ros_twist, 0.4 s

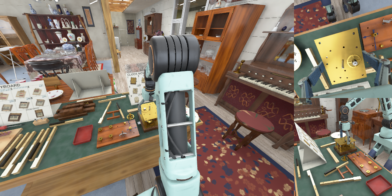R 492 -113 105, -1 0 -100, 6 100 0, 129. Base. Camera 2 102 603, 76 -30 -58, -37 -93 0

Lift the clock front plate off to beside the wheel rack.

twist: {linear: {x: 0.000, y: 0.000, z: 0.025}, angular: {x: 0.00, y: 0.00, z: 0.00}}
gripper: {position: 0.117}
cmd_vel: {linear: {x: 0.000, y: 0.000}, angular: {z: 0.000}}
